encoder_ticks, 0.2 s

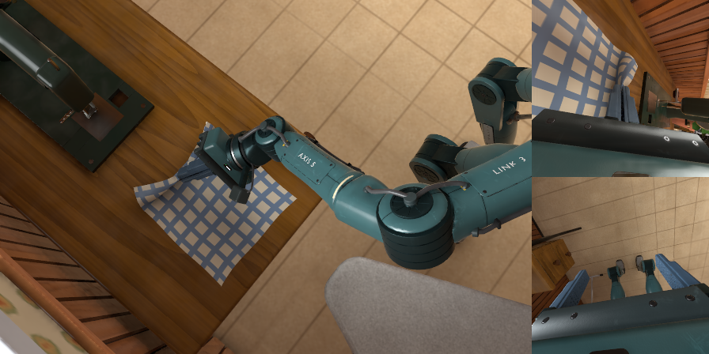R joints 94 9 -81 78 -88 101 -110, 480 10 1005, 0 0 -100, 0 -100 0, 110. L joints 86 68 -125 80 20 -49 -9, 525 618 806, 53 64 -55, 72 0 69, 2. Torso joints 354. Camera 272 683 1713, 14 -17 -98, -77 -64 0
3121,2151,1132,2935,1048,3195,791,110,3021,2819,625,2962,2271,1490,1948,2,354

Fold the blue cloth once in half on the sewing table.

3121,2151,1132,2935,1048,3195,791,110,3004,2851,633,3002,2199,1479,2015,1,354
